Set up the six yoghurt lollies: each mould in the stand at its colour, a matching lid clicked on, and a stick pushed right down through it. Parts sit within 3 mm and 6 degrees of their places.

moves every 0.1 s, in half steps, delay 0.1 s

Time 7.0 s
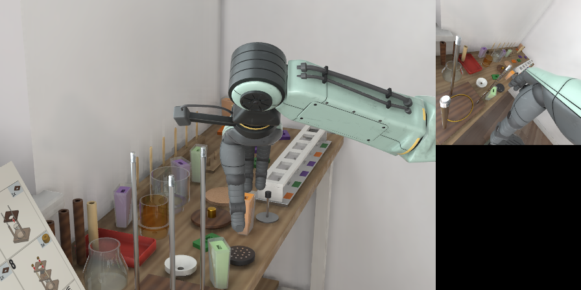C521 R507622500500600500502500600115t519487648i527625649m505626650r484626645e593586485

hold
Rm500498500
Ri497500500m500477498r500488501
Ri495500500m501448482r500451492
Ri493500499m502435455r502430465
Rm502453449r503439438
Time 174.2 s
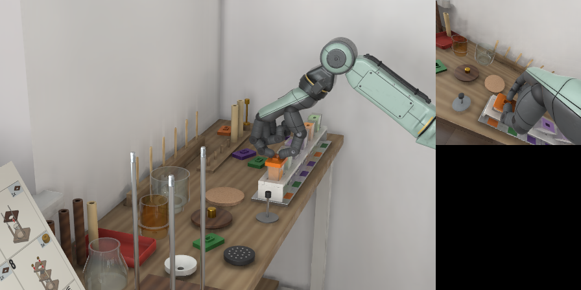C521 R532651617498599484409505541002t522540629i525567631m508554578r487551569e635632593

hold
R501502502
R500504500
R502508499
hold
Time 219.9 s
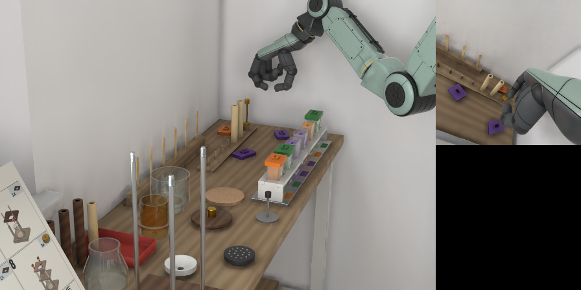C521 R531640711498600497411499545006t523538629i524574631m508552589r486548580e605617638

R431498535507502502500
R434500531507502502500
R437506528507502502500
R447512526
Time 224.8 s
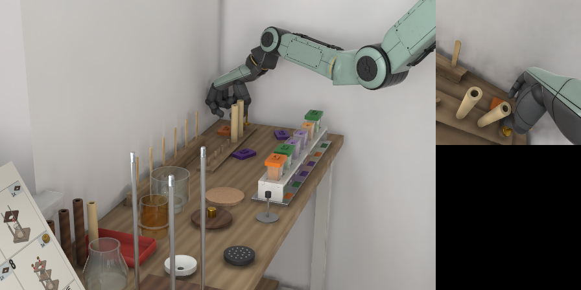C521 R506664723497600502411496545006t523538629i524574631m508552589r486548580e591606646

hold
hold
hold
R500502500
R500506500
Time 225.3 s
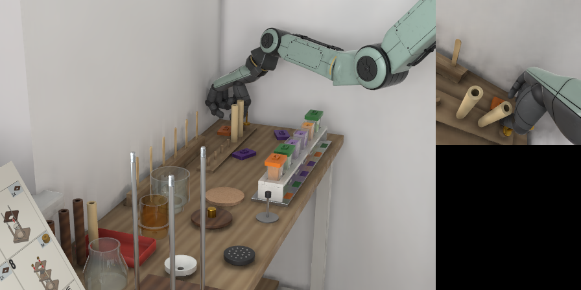C521 R506665723497600502411496545006t523538629i524574631m508552589r486548580e591606646

R500508500
R500508500
R500508500
R498508499
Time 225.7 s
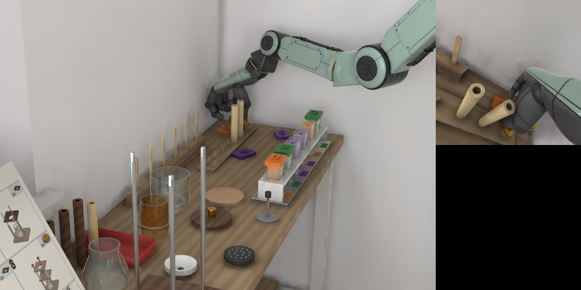C521 R506667723497600502411496545006t523538629i524574631m508552589r486548580e591606646

R498508499
R500508500
R500508500
R500508500
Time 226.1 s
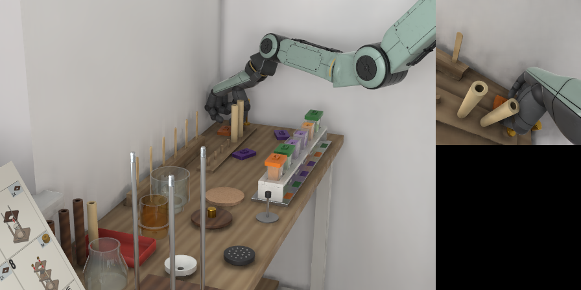C521 R506668722497600502411496545006t523538629i524574631m508552589r486548580e591605646

R500508500
R500508500
R500508500
R500508500
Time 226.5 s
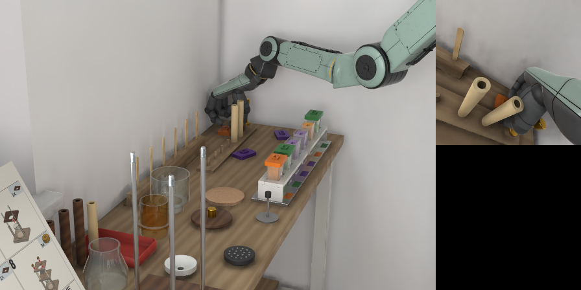C521 R505670722497600502411496545006t523538629i524574631m508552589r486548580e591605646

R500510500
R500510500
R500508500
R500508500t499500500
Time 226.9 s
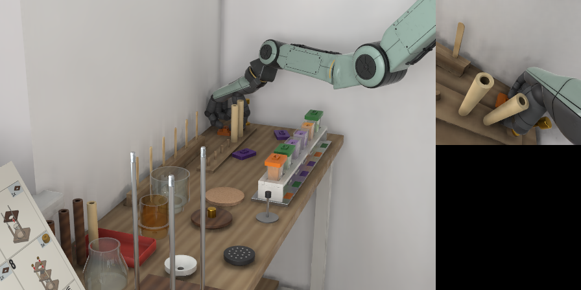C521 R505672723496600502411496545006t523538629i524574631m508552589r486548580e590605646

R500500500
hold
R500500500
hold
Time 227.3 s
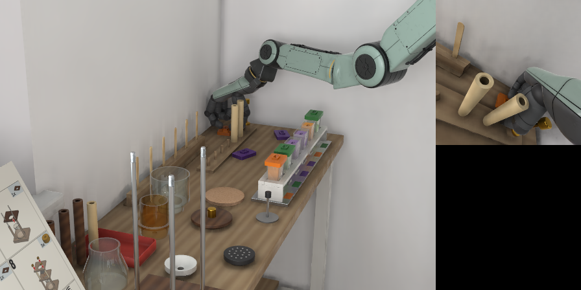C521 R505672723497600502411496545006t522538629i524574631m508552589r486548580e590605647

hold
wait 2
R500502500
hold
R500504500
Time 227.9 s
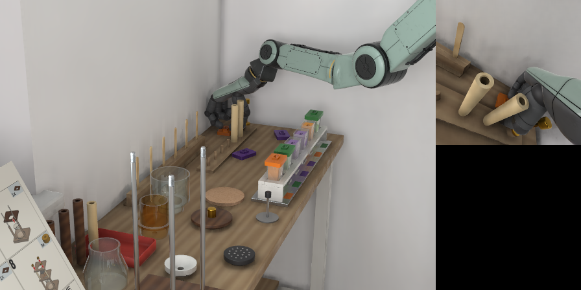C521 R505672722496600502411496545006t522538629i524574631m508552589r486548580e590605646

R500504500
Ri500501500
Rt501500500
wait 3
Rt500502500i500497500
Rt500504500i500495500
hold
Rt500503500i501495500
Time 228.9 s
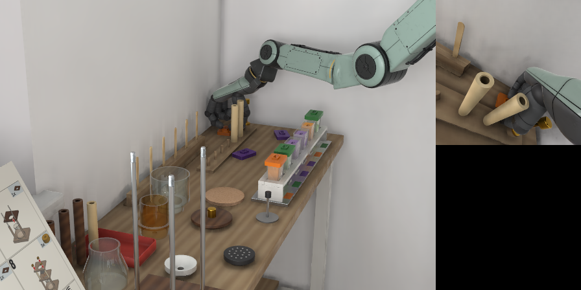C521 R505673723496600502411496545004t522540628i524572630m508552589r486548580e590605647

Rt500498500i500499500
Rt500500499i500498499m500500499r500500499
Rt500502498i500498498m500499496r500500496
hold
Rt500503499i500497499m500500496r500500496
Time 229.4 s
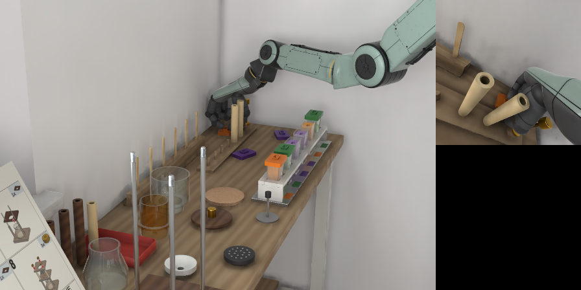C521 R505673723496600502411496545002t522541628i524570630m508552588r486548578e590605647

Rm500500496r500500497
Rm500500496r500500497
Rm500500496r500501497
Rm500500497r500501497
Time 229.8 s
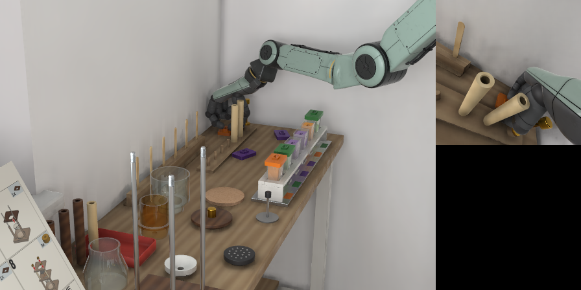C521 R505673722496600502411496545001t522541628i524570630m508552582r486549573e590605647

R500500500
Rm500501498r500501498
R500498500
R500496500
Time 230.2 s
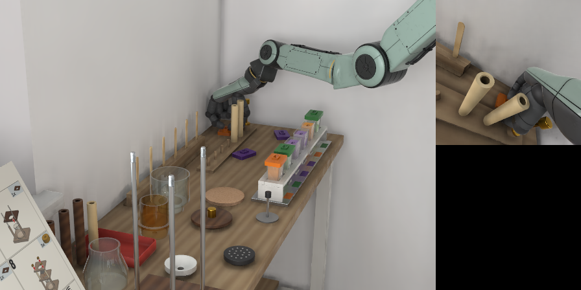C521 R505673722496600502411496545001t522541628i524570630m508552579r486550571e590605646

R500492500t501503499m500501499r500501499
R500490500i501497499
R500490500
R500490500
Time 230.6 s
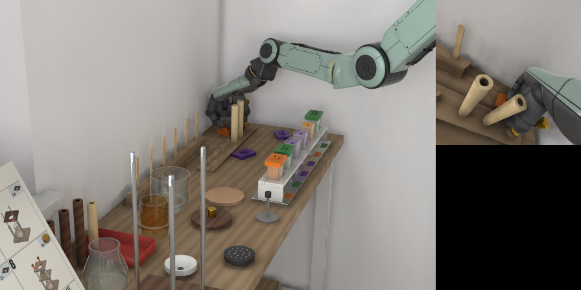C521 R505671722497600502411496545001t523541628i524570630m508554578r486551569e591605646

R500492500t500503499
hold
hold
R500494500
